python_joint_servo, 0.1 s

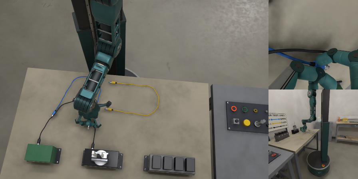R joints 38 -6 94 -3 -104 -11, 306 -171 829, 35 -18 -92, 81 -43 39, 21, tips 0 29 105, 13 7 132, -11 6 132. Torso joints 824. Base. Camera 617 -91 2020, -33 14 -93, 29 96 4
arm.servo_j([0.668, -0.110, 1.639, -0.049, -1.819, -0.191])
arm.gripper.move(0.021)
arm.move_thumb(0.000, 0.029, 0.105)
arm.move_index(0.013, 0.007, 0.132)
arm.move_middle(-0.011, 0.006, 0.132)
torso.move(0.824)
base.move(0.000, 0.000, 0.000)

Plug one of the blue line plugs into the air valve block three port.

arm.servo_j([0.551, -0.182, 1.816, -0.010, -1.839, -0.079])
arm.gripper.move(0.006)
arm.move_thumb(0.000, 0.029, 0.106)
arm.move_index(0.001, 0.001, 0.125)
arm.move_middle(0.000, 0.000, 0.122)
